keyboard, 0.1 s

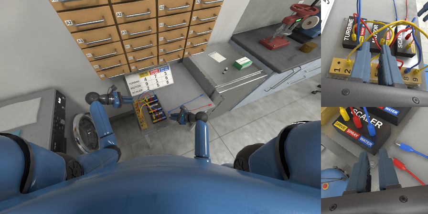R 86 725 338, -71 62 32, 40 0 91, 17. L -199 611 409, 77 55 32, 37 1 -93, 17. Base. Camera 794, 0 86 50, 100 0 0

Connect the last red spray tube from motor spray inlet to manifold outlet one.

R> d16 f1 w6 k1 q2 l3 L> d15 r9 s2 k1 j3
